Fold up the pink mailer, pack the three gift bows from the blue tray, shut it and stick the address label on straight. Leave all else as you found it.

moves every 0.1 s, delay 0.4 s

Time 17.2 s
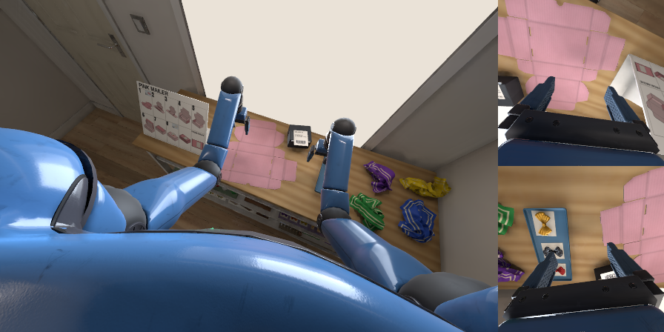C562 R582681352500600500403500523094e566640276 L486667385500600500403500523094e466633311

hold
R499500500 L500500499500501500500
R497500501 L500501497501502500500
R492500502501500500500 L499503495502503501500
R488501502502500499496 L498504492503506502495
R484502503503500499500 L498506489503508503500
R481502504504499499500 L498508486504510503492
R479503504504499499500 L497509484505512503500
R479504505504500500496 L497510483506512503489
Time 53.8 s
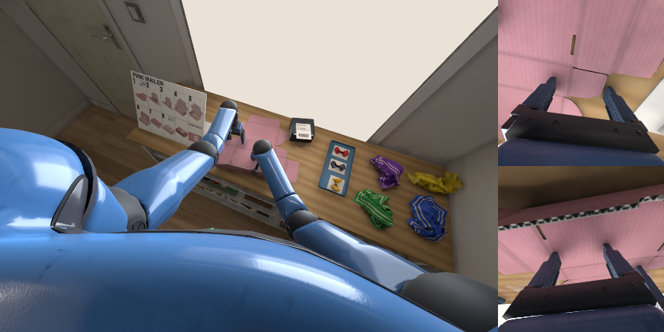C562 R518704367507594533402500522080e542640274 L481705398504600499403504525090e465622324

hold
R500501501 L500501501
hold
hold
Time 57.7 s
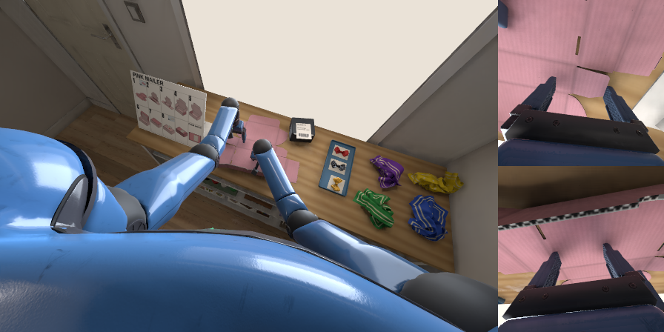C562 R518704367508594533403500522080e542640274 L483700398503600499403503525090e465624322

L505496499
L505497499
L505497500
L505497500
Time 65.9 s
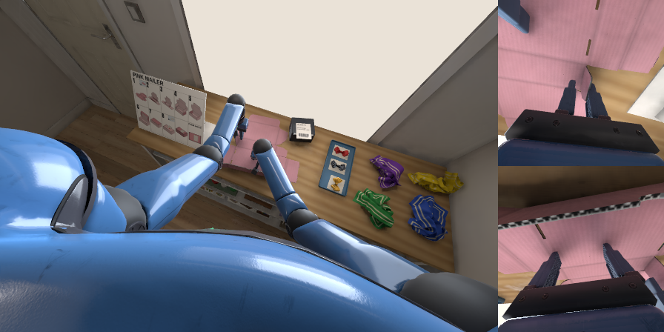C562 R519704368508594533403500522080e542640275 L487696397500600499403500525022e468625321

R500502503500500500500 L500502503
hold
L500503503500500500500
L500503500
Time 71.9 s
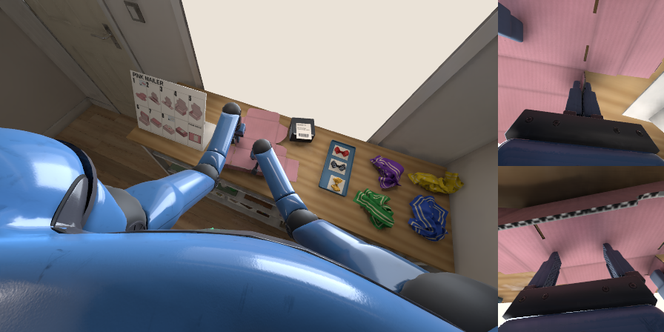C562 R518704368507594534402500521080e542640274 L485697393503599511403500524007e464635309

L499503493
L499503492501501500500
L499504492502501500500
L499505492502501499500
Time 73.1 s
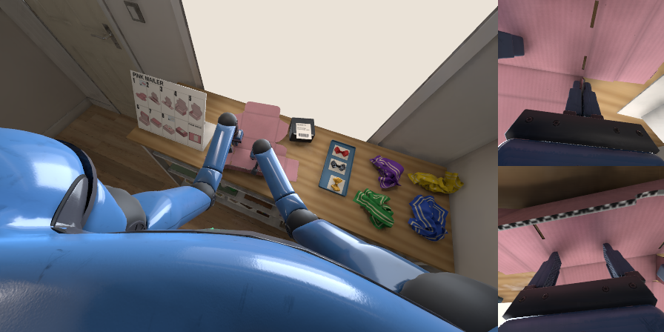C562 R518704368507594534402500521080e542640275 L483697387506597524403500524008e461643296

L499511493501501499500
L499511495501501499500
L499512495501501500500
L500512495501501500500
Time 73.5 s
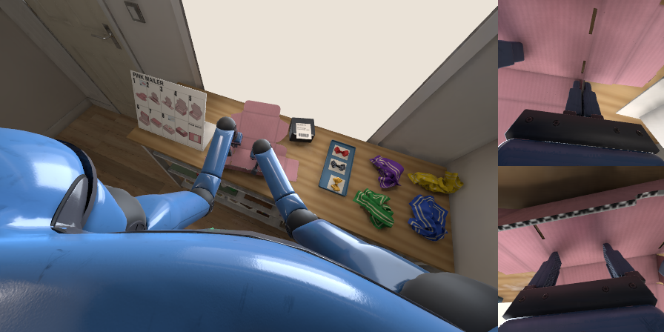C562 R518704368508594534402500521080e542640275 L483697386507596528403500524008e460644293

L501512496501501500500
L500512497501501500500
R500501502500500500500 L500501502500500500500
hold
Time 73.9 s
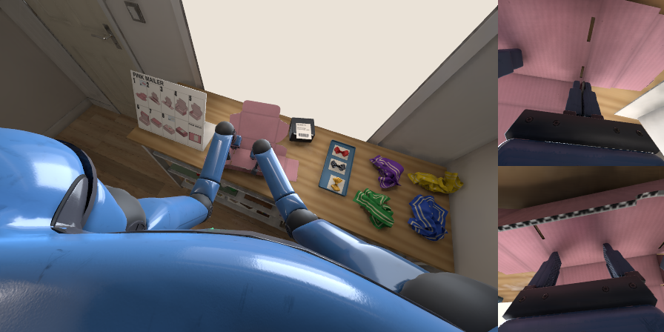C562 R518704369508594534402500522080e542640275 L482699384508594532403500524008e459646288

hold
hold
hold
hold
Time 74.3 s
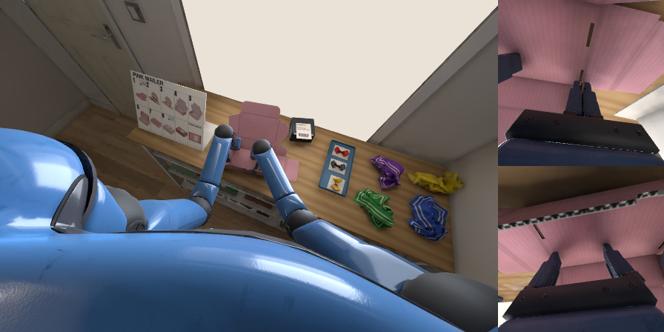C562 R518703368507594534402500521080e542640274 L482699383508594533403500524007e459647286

R500503500
R500505500
R500506500
R500508500
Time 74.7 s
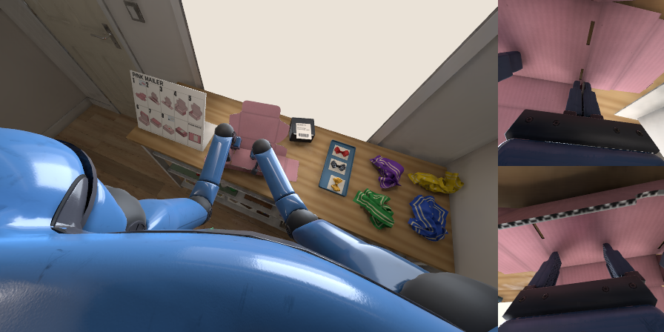C562 R518703368508594534402500521080e542640274 L482699383508594533403500524007e459647286

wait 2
L500500499500500500500
L500500497499499500500
L500501495
L499501494
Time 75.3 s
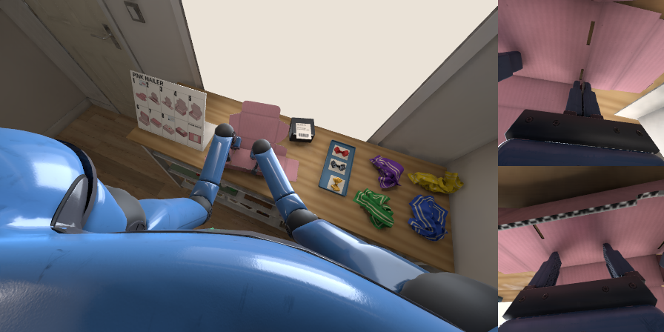C562 R518704369508593535402500521080e542640274 L482699383508594533403500524007e459647286

L499502493499500500500
L500503494
L500503494498500501500
L500504493
L500505494
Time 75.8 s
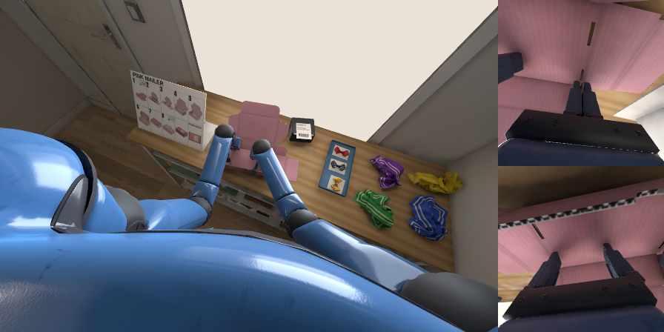C562 R518704368507594534402500520080e542640274 L481699382508594533403500522007e459647285

L499505494
L499505494498501501500
L500505494
R502508501 L500505494497501501500
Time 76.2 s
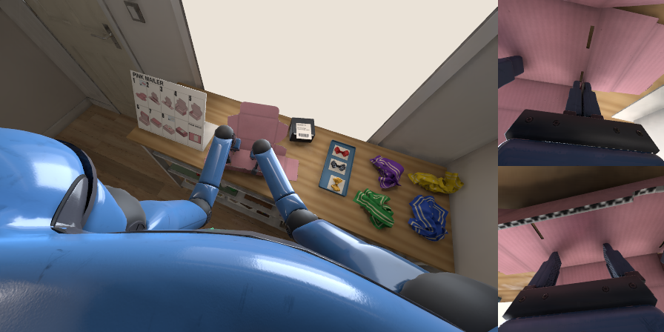C562 R518704368507594534402500520080e542640274 L481700380507594532402500521008e458647284

L500506494
L500506494
L500506494
L500506495498501501500
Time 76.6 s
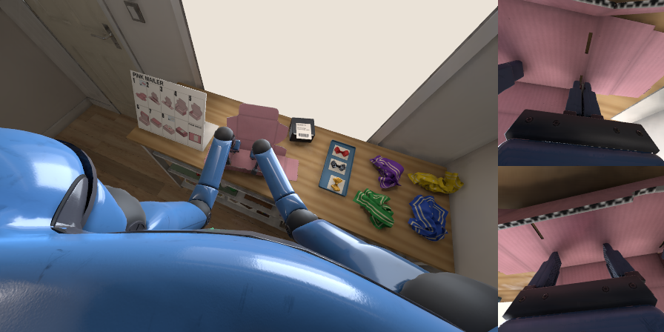C562 R518704368507594534402500520080e542640275 L481701379507595531402500521008e458648283

L500507494
L500507494498501501500
L501505497498501500500
L501504499
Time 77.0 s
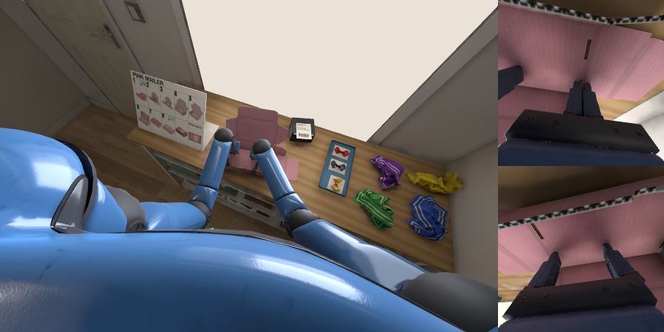C562 R518704369507594534402500521080e542640275 L481702378507595531402500521007e458648282

hold
hold
hold
L500504499498500500500
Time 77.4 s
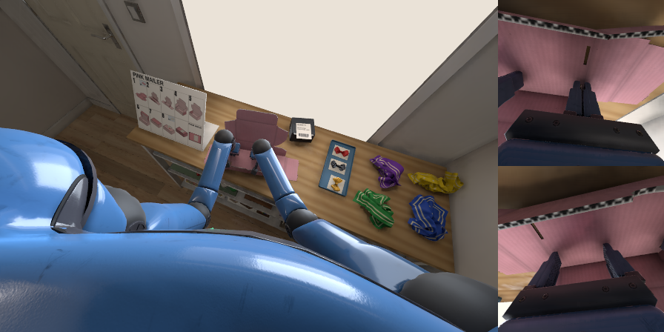C562 R518704369507594535402500521080e542640275 L480703376506595529402500522007e458648282

L500504498496498500500
L499505497495498500500
L499505496496499501500
L499505497496500501500
L500505497496500501500
L499505497496500500500
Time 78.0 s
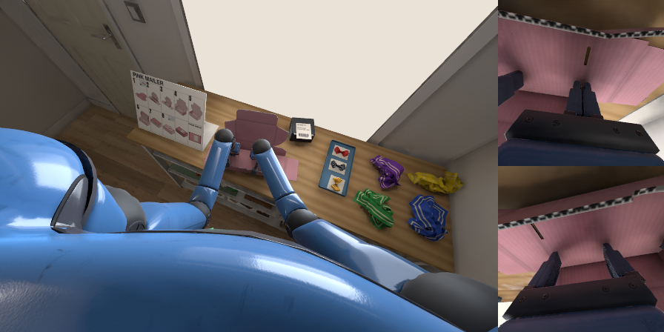C562 R517704369507594535402500521080e542640275 L480703376506596526402500520007e458648283

L499505497495500500500
L499506497495500501500
L499506497496500501500
L499506497496500501500
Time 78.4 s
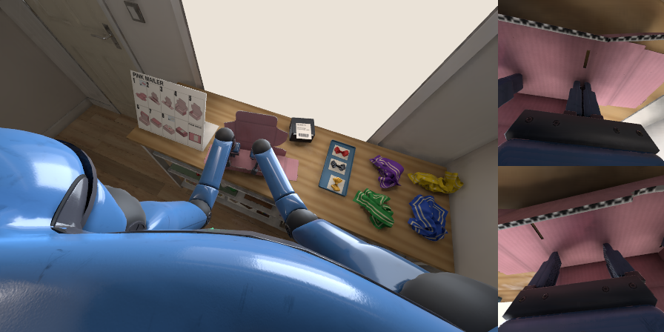C562 R517704369507594535402500521080e542640275 L480704375505597523402500520007e459648284

L499506497
hold
hold
hold
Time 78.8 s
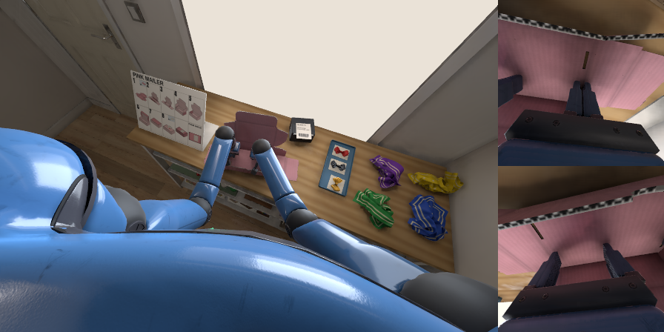C562 R517704369507594535402500521080e542640275 L480704374504598519402500520007e459647286

hold
L499507498
hold
L500508498
R502508501499501500497 L500509498
R502506501
R502502500500501500489
R501497500
R500489500500500500487
R499482498499500500500
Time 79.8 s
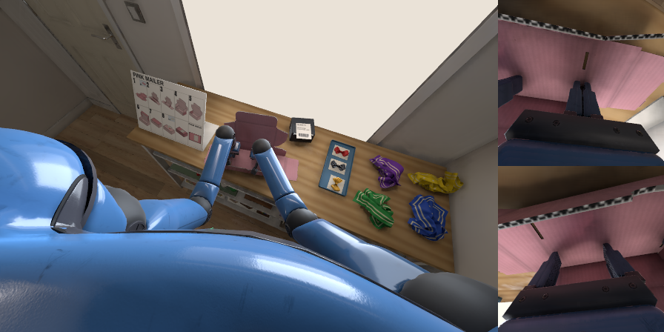C562 R518704369507594534402500521080e542640275 L480704375504598519402500520007e459647286

R500480496497500501486
R503480492495500501500
R507481488494500501486
R510482485493500501500
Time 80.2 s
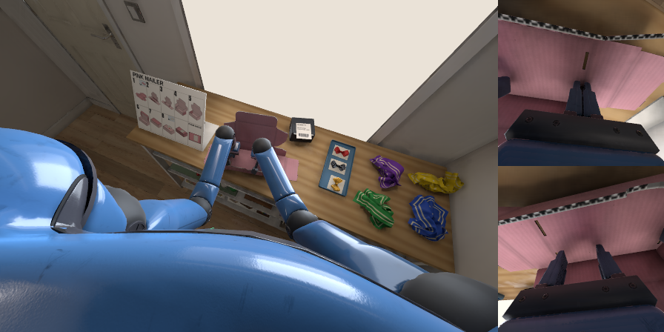C562 R518700368507594534402500521056e542640274 L480704374504598518402500520007e459647285

R512484482492500502486
R513488481492500502500
R513493480493500501496
R514498479494500501500
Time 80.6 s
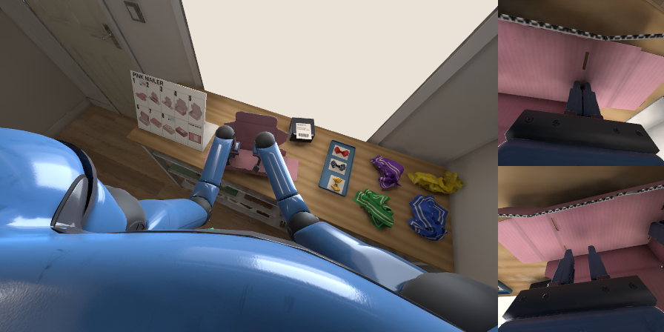C562 R520691363506596528402500521028e543641273 L480704374504598518402500520007e459647286

R513501479495500501500
R513502478495500501500
R513501477495500501495
R512501476495500501500
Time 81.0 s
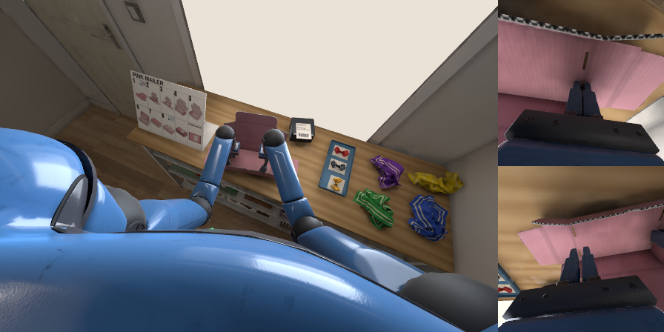C562 R525686354504598518402500521011e546643270 L480704374504598518402500520007e459647286

R511502477495500500495
R509503479495500500500
R506505482495500501500
R503513484495500501500
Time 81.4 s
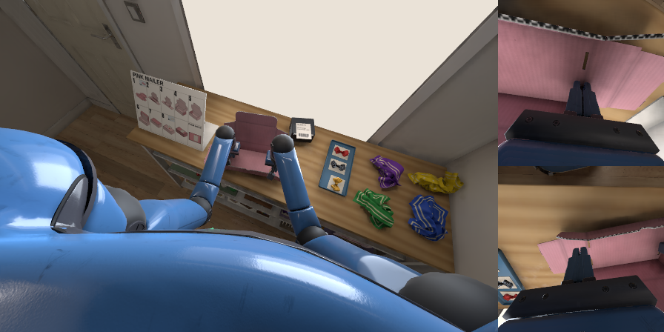C562 R531686343502599511402500521002e550646263 L480704374504598518402500520007e459647286

R502519488495500501500
R501520494
R500516501
R500511504
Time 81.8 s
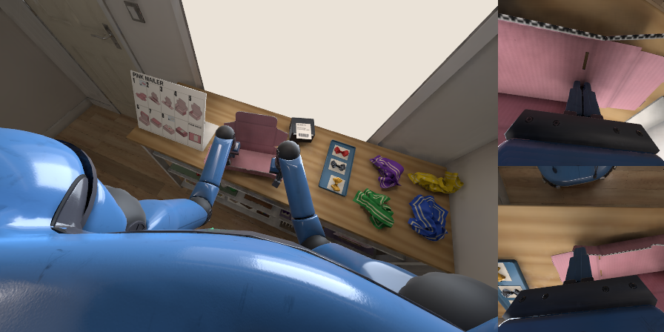C562 R535688334501600504402500521000e552648257 L480704374504598518402500520007e459647286

R501506504
R501503503
hold
hold
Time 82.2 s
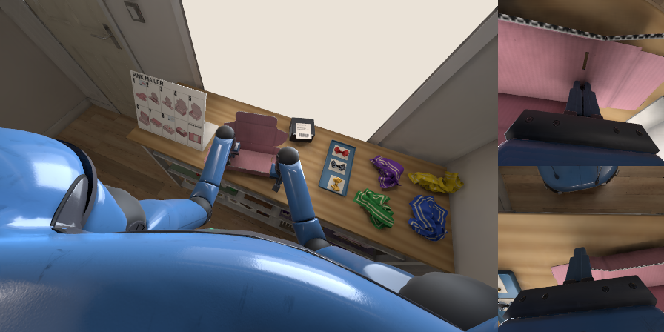C562 R535696332500600500402500521000e553649255 L480704374504598518402500520007e459647286

hold
hold
hold
R500501502
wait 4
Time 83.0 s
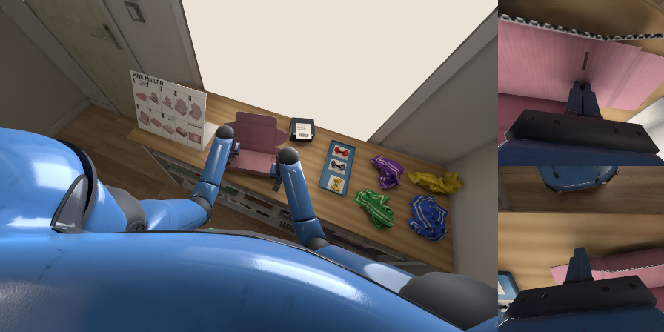C562 R535697332500600500402500521000e553648255 L480704374504598518402500520007e459647286

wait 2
R499500502
R499500503
R498500505
R498500506
R499499506
R500499506
R502500506
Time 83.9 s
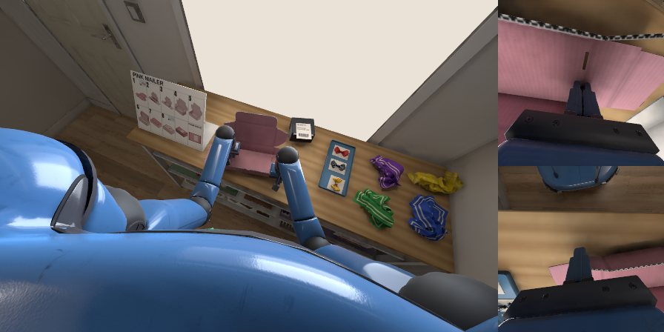C562 R535697333500600500402500521000e552648256 L480704374504598518402500520007e459647286

R503500506
R503500506
R503500506
R503500507
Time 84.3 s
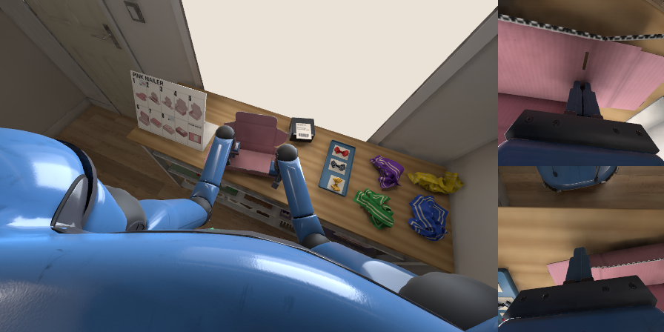C562 R535696335500600500402500521000e552648258 L480704374504598518402500520007e459647286

R502500507
R502500506
R502500506
R502500507
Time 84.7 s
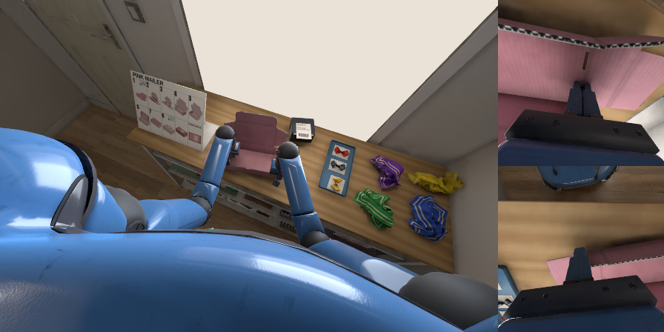C562 R536696338500600500402500521000e552647260 L480704374504598518402500520007e459647286

R502500507
R501499507
R501499507
R501499507
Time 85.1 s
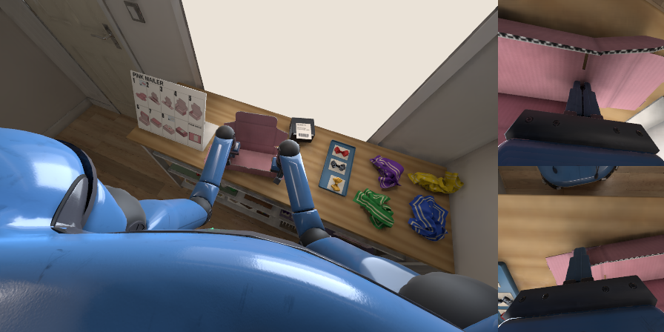C562 R537696340500600500402500521000e552646263 L480704374504598518402500520007e459647286

R501500507 L499509499
R500500508
R499500508
R498500508
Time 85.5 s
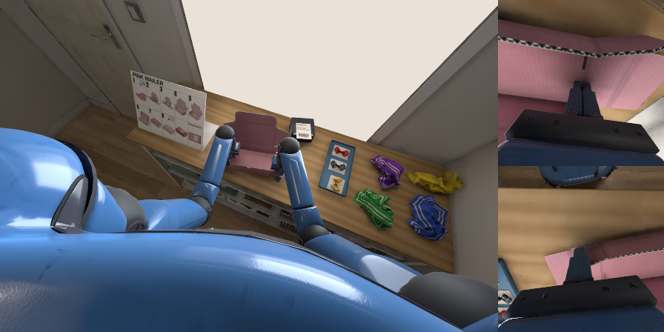C562 R537695342500600500402500521000e552646265 L480704374504598518402500520007e459647286

R498500507
R498500507
R498500507
R497500507
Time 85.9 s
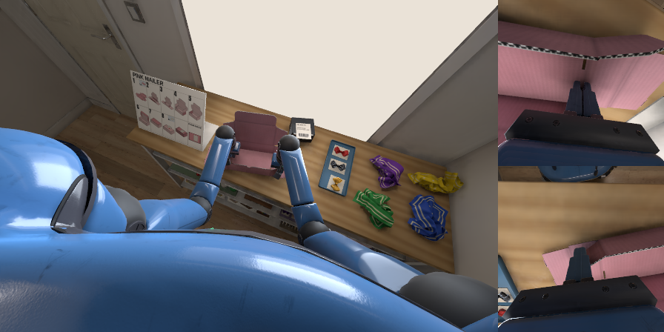C562 R537695345500600500402500521000e551645267 L480704374504598518402500520007e459647286

R496500507
R497500507
R497500506
R496500506
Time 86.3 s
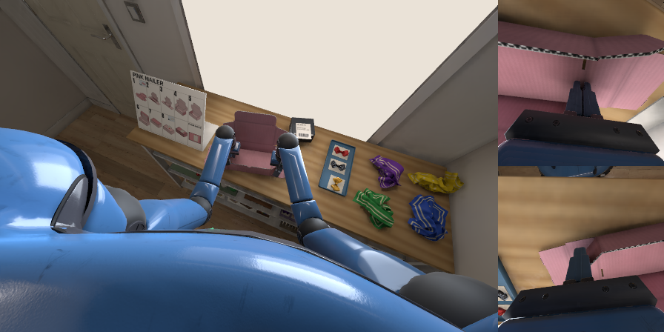C562 R536695347500600500402500521000e551644270 L480704374504598518402500520007e459647286

R495500506
R495501506
R495501506
R495500506
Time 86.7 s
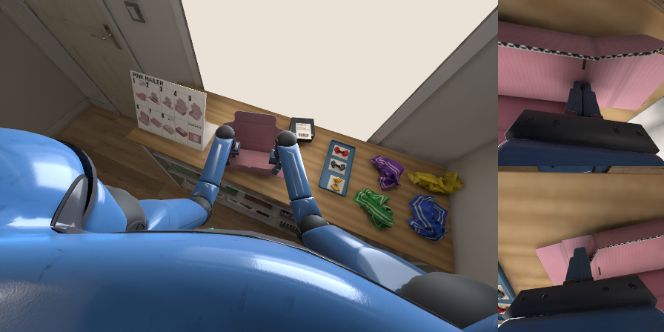C562 R535695349500600500402500521000e550643271 L480704374504598518402500520007e459647286

R495500505
R495501504
R494501505
R494500505
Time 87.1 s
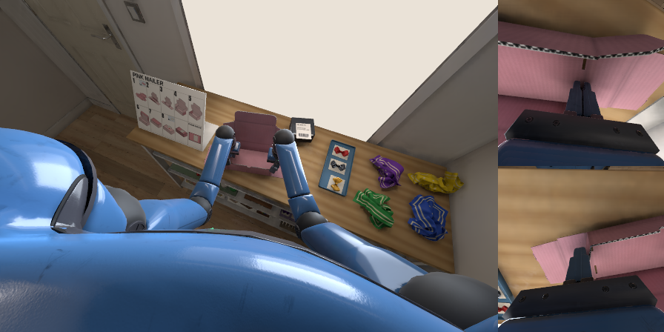C562 R533695351500600500402500521000e549642273 L480704374504598518402500520007e459647286

R494500504
R492501504
R501501501500500500500 L499501502500500500500
hold
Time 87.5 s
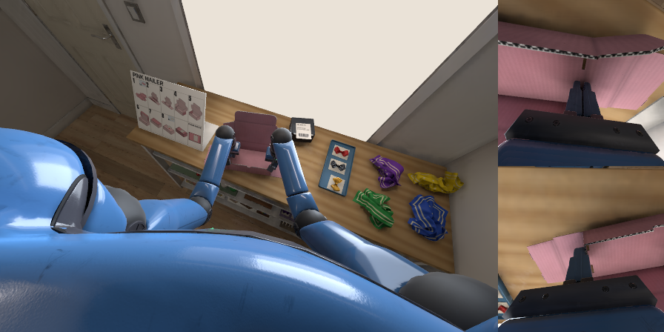C562 R531695352501600500402501521000e548641275 L479704374504598518402500520007e458647286

hold
R499500500
hold
hold
